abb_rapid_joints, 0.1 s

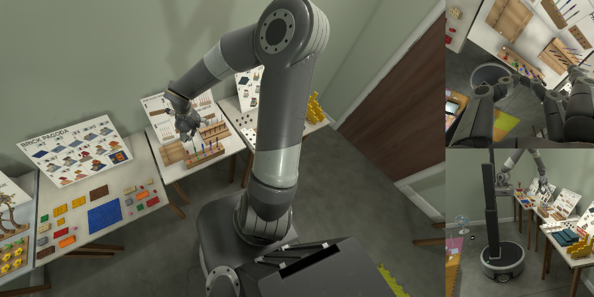R joints 31 32 54 120 -58 50 86, 527 109 1042, 11 -2 -99, 66 -74 9, 0, tips 0 -13 175, 30 101 174, 0 9 178, -30 101 173. Torso joints 865. Base. Head -20 58. Camera 5 133 1720, 50 -18 -85, -34 -94 0
MoveAbsJ [31.1,32.1,54.4,120.2,-57.7,50.2,86.5], vmax, fine, tool0;
g_MoveTo 0.0;
Set_thumb [0.0,-12.5,175.3];
Set_index [30.3,100.8,173.5];
Set_middle [0.0,9.3,177.6];
Set_ring [-30.3,100.5,173.2];
Set_torso [865.4];
Set_base [0.0,0.0,0.0];
Set_head [-19.9,58.0];

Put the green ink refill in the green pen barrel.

MoveAbsJ [30.6,32.5,53.8,120.3,-58.1,49.7,87.1], vmax, fine, tool0;
Set_thumb [0.0,-8.7,173.8];
Set_index [30.3,100.5,173.7];
Set_middle [0.0,2.6,174.8];
Set_ring [-30.3,100.8,173.1];
